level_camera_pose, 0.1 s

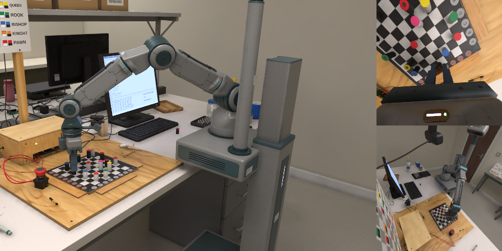R -381 568 1130, 0 100 -2, 44 -1 -90, 15. Base. Camera 622, 2 33 95, 100 -6 0
R405642532500600498544499410015 B500500500

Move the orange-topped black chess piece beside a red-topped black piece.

R405635534500600499544499410000
